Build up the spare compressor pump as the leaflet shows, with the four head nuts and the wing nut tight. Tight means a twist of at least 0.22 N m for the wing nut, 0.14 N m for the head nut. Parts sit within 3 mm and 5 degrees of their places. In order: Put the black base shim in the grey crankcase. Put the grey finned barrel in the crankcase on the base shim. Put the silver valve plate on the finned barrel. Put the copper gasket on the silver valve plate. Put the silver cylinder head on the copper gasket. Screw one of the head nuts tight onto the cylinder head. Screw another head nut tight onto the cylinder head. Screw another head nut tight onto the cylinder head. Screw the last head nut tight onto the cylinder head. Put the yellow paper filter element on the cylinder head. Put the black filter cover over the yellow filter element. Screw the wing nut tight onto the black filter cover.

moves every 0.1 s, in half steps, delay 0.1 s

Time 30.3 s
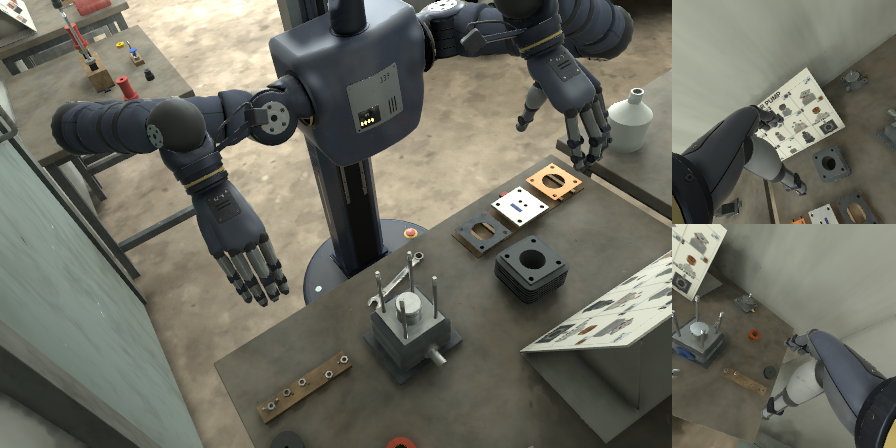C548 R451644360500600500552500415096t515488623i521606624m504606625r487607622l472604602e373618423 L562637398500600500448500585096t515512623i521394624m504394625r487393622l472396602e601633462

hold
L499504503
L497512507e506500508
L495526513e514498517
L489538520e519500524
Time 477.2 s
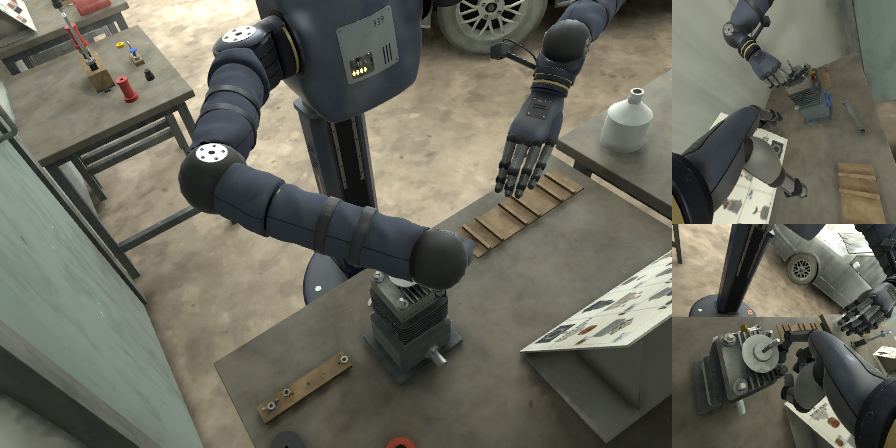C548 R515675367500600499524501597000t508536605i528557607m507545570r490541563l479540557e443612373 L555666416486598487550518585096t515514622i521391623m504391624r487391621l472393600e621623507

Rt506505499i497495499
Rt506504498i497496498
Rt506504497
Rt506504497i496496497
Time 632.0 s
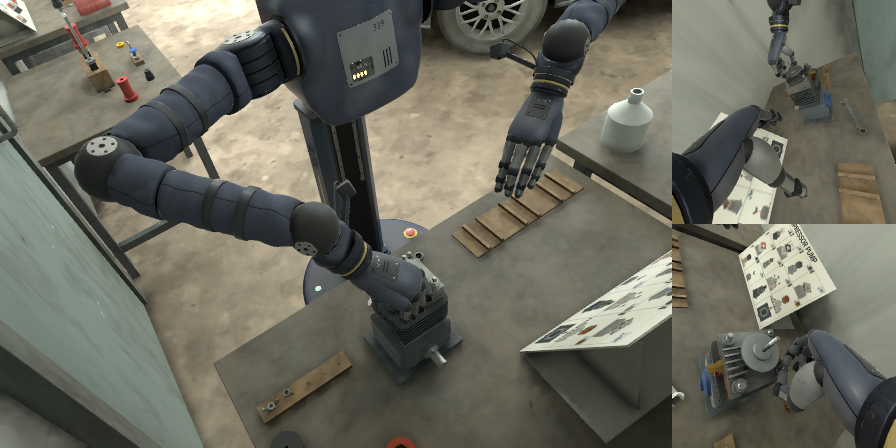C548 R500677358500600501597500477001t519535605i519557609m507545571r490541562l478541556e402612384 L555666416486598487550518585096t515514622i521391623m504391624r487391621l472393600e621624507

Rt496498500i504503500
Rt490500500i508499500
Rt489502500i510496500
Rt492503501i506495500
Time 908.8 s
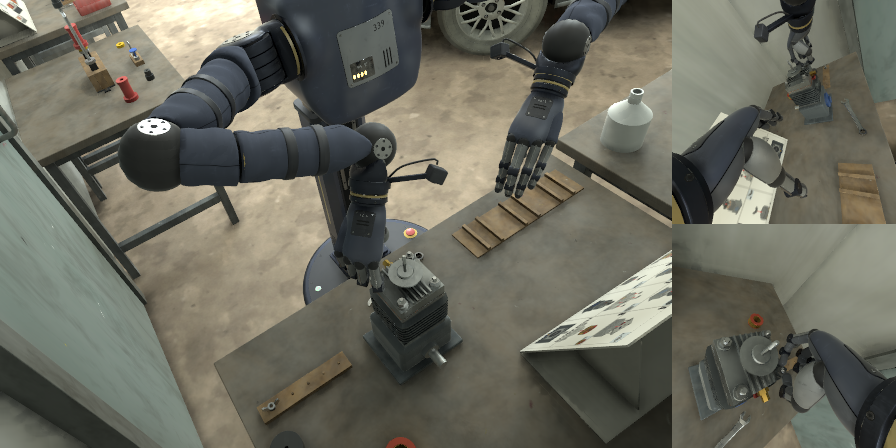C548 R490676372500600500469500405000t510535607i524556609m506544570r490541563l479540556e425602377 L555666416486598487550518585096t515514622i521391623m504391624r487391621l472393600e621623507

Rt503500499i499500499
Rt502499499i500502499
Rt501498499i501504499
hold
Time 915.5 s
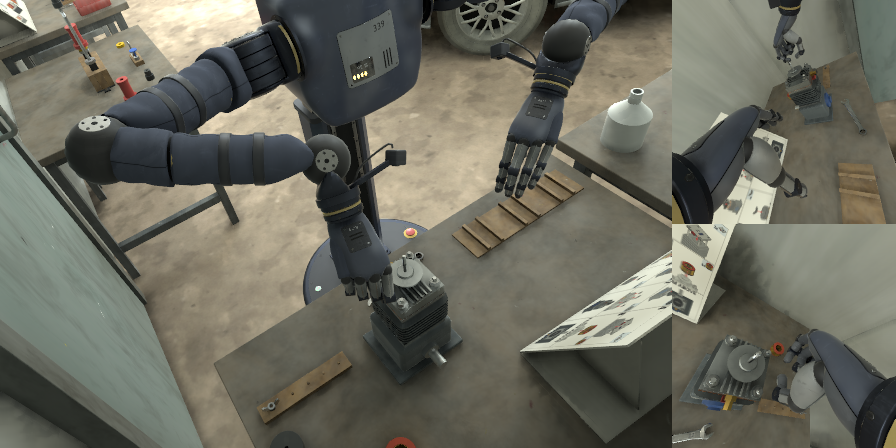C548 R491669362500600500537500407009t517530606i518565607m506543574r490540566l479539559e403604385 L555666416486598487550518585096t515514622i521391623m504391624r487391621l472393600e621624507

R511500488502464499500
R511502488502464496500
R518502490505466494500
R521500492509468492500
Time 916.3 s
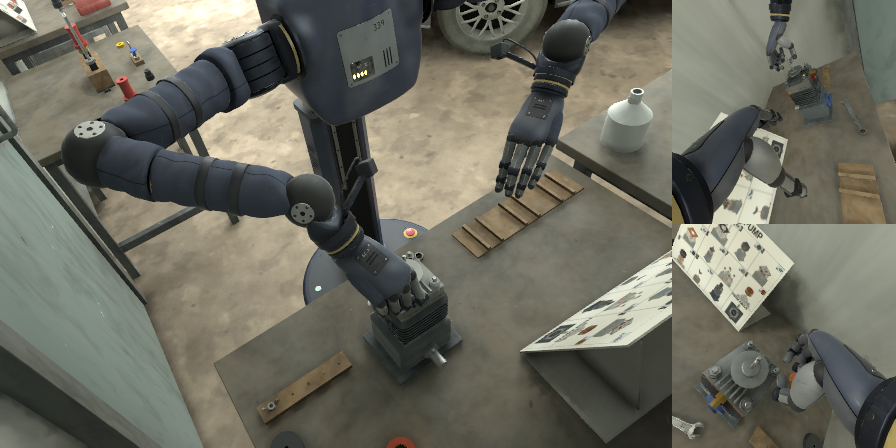C548 R499671358508599510577501437009t517530606i518565607m506543574r490540566l479539559e399606387 L555666416486598487550518585096t515514622i521391623m504391624r487391621l472393600e621623507

R501526497
R500520500
R501510502
hold
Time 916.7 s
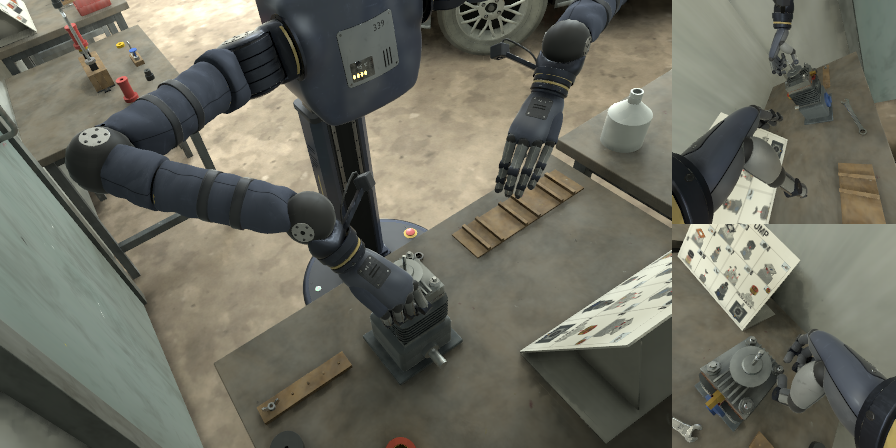C548 R499675357509599512579500439009t517530606i518565607m506543574r490540566l479539559e400608386 L555666416486598487550518585096t515514622i521391623m504391624r487391621l472393600e621623507

hold
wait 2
R502506503
R505510504
hold
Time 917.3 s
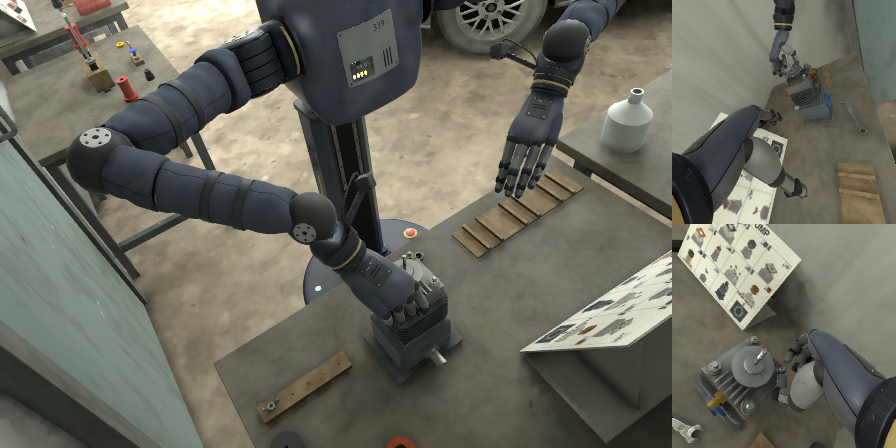C548 R499676358509599512579500439009t517530606i518565607m506543574r490540566l479539559e400609386 L555666416486598487550518585096t515514622i521391623m504391624r487391621l472393600e621623507

hold
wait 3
Rt500505500i500495500
hold
Ri500495500
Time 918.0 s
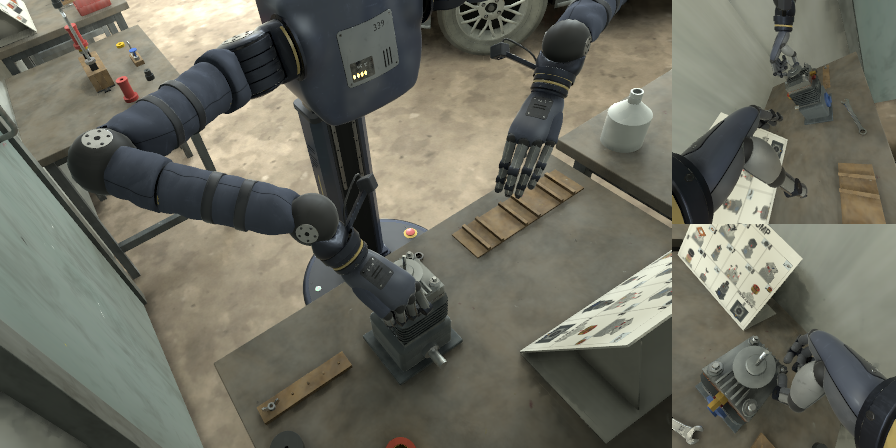C548 R500677358509599512579500439005t517532606i518562608m506543574r490540566l479539559e400609386 L555666416486598487550518585096t515514622i521391623m504391624r487391621l472393600e621623507

Ri500495500
Rt500496500i500495500
Rt500496500i500498500
Rt501501498i501497498m500500499r500500499
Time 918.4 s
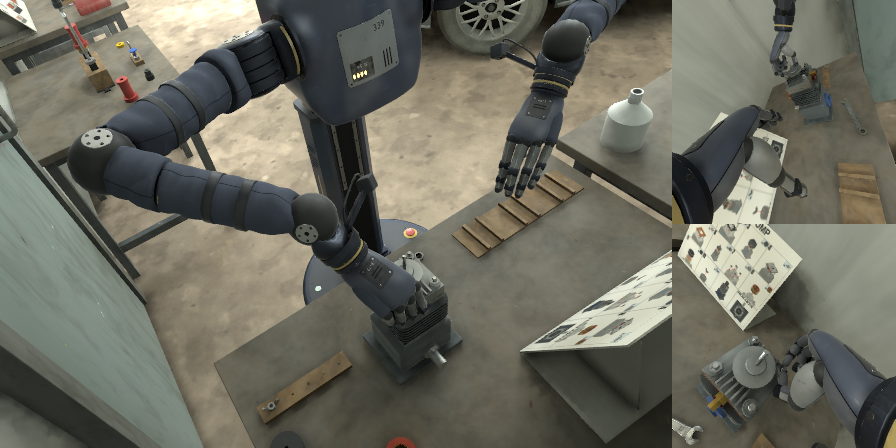C548 R500677358509599511579500439003t517532606i518558608m506543574r490540566l479539559e400609386 L555666416486598487550518585096t515514622i521391623m504391624r487391621l472393600e621623507

Rt501504499m500500498r500500498l500500498
Rt500505499i500497498m500500497r500500497
Rt500504499i501496498m500500497r500500497l500500497
Rt500505499i501495498m500500497r500500497
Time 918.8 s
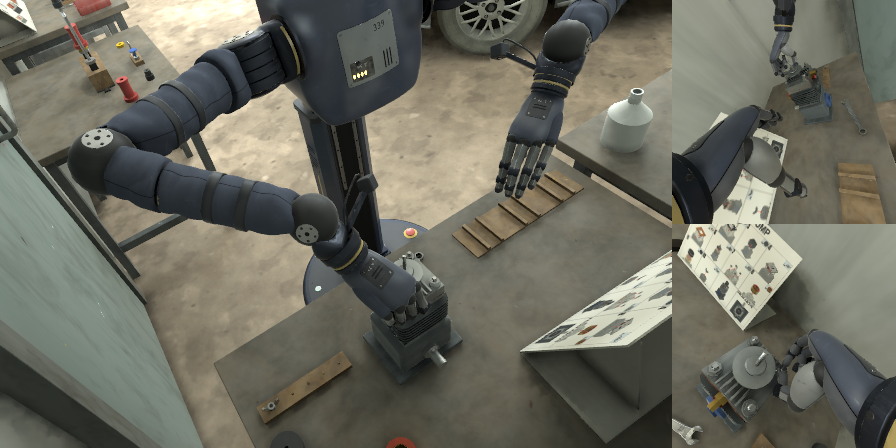C548 R500677358509599512579500439002t518534606i518558608m506543572r490540564l479539558e401609385 L555666416486598487550518585096t515514622i521391623m504391624r487391621l472393600e621623507

Rt500505498i501494497m500500497l501501498
Rt500506498i501493497m500500497r500501498l501501498
Rt500507497i501492496m500500497r500501498l500501498
Rr500501498l500500498
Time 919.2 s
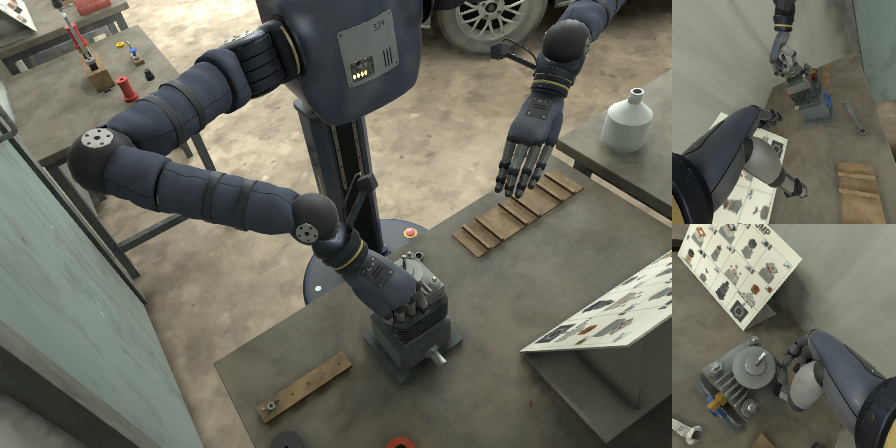C548 R500677358509599512579500439001t518534606i519558608m506543568r490541561l479540555e401609386 L555666416486598487550518585096t515514622i521391623m504391624r487391621l472393600e621623507

Rt501508496i502491495m500501498r500501498l500501498
hold
Rt501509495i502490494m500501498r500501498l500501498
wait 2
Rt501506497i501496497m500500502r500499502l500500502
Rt501498500i501504500m500500503r500499503
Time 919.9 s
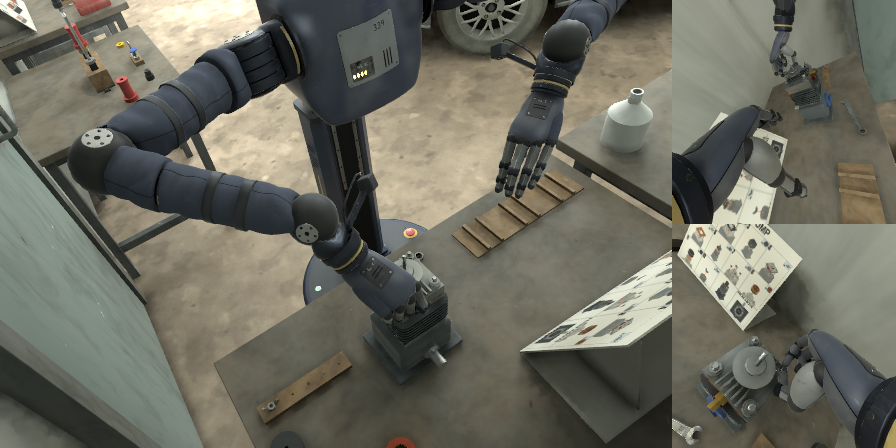C548 R500677358509599512579500439002t518534606i518558608m506545564r490542557l479542551e401609386 L555666416486598487550518585096t515514622i521391623m504391624r487391621l472393600e621623507

Rt500498500i502505500m500500504r500499503l500499503
Rt496498500i504503500r500500503
Rt492500500i507500500m500500502l501499502
Rt490501500i508497500m500500502r500500502
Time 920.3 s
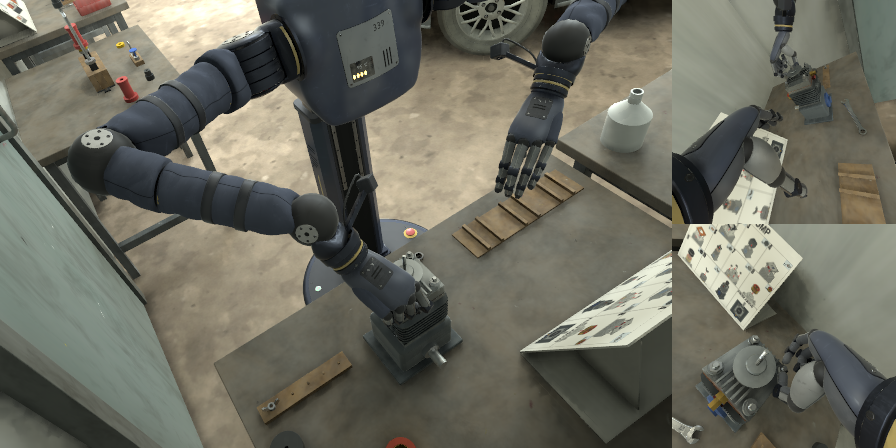C548 R500677358509599512579500439005t517533606i521562608m506544568r490541561l478541555e400609386 L555666416486598487550518585096t515514622i521391623m504391624r487391621l472393600e621623507

Rt493502500i505496500
Rt500505499i500494499r500500501l500500501
Rt506510498i495490497m500500501r500500501
Rt508512496i493489495
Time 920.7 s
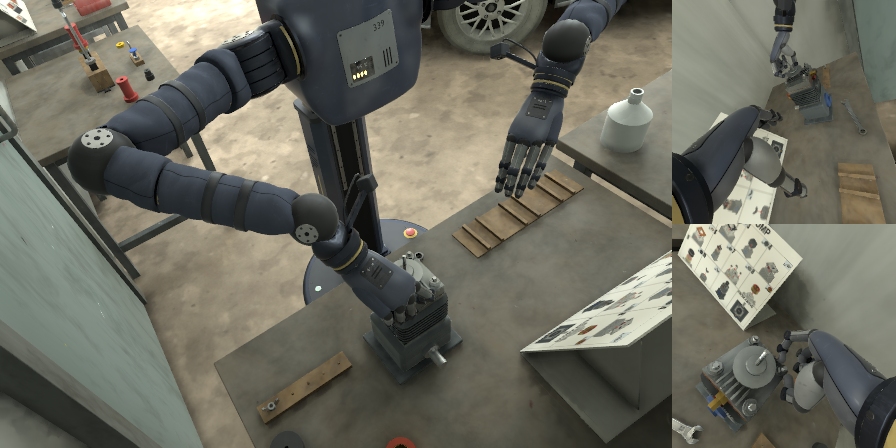C548 R500677358509599512579500439001t508535606i528557607m506544570r490541563l479540556e400609386 L555666416486598487550518585096t515514622i521391623m504391624r487391621l472393600e621623507

Rt509508497m500500501r500500501
Rt509508496
Ri498491495m500500501l500500501
R498504497500500500500t511509495
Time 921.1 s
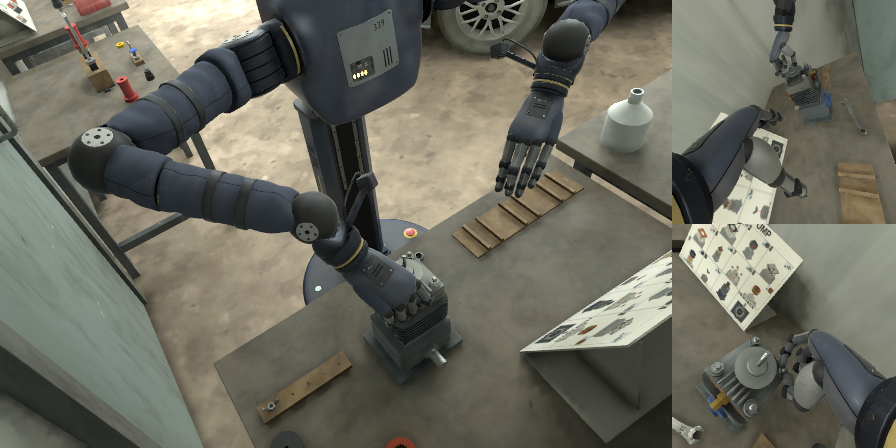C548 R500676358509599511579500439000t507537606i523557609m506544571r490541564l479540557e401609386 L555666416486598487550518585096t515514622i521391623m504391624r487391621l472393600e621623507

Rt511509495i497491494
Rt511509495
Ri496490493
Rt510510494i498490494
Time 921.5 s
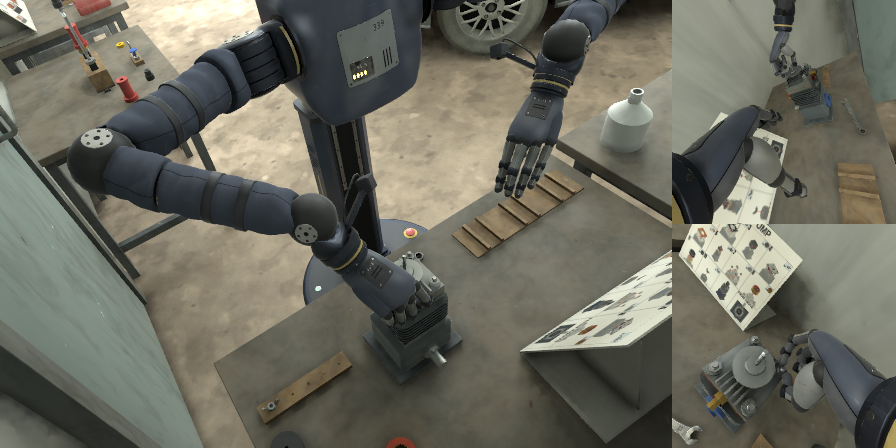C548 R500677358509599511579500439000t511536607i523557609m506544572r490541564l479540557e400609386 L555666416486598487550518585096t515514622i521391623m504391624r487391621l472393600e621623507

hold
Rt504499499i500501499
Rt503498499i501505500r500500501
R503500508t503497499
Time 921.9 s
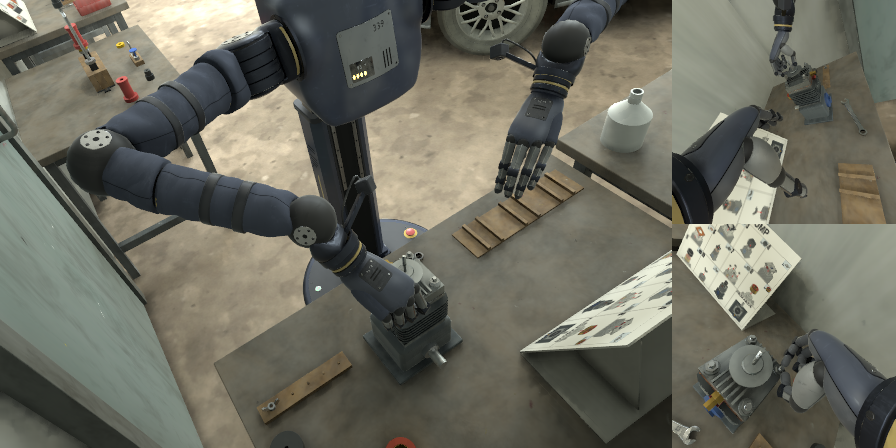C548 R499677357509599511579500439001t513535606i520557608m506544572r490541564l479540557e400609386 L555666416486598487550518585096t515514622i521391623m504391624r487391621l472393600e621623507

Rt499498500i503503500
Rt495500501i505500500
Rt493501501i507498500
Rt493502500i505497500
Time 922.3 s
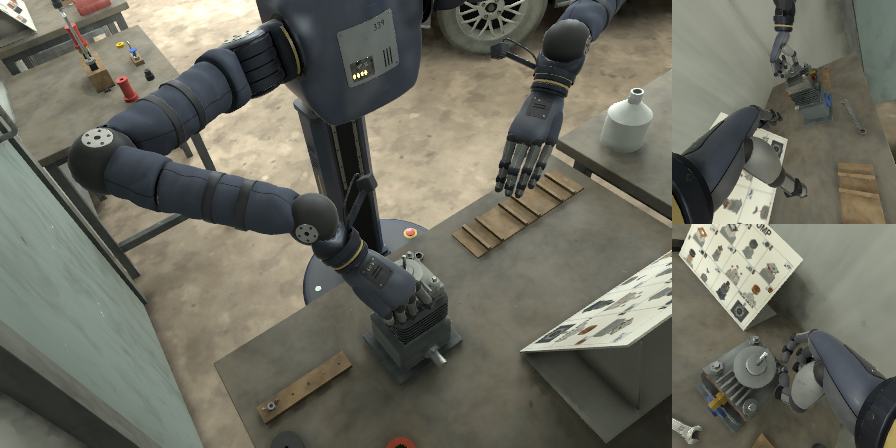C548 R500677358509599511579500439005t513532606i524561608m506544572r490541565l479540557e400609386 L555666416486598487550518585096t515514622i521391623m504391624r487391621l472393600e621623507

R500498500t498504499i501495499
Rt504508498i496492497
Rt508511496i494489495
Rt509508497i495491496
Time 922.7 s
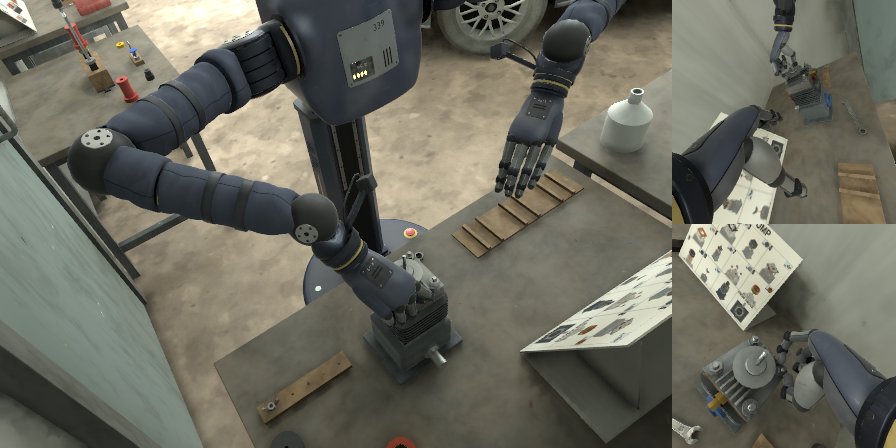C548 R500677358509599511579500439000t509537606i527555607m506544572r490541565l479540557e400609386 L555666416486598487550518585096t515514622i521391623m504391624r487391621l472393600e621623507

hold
hold
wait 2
Rt509508495i494491494
hold
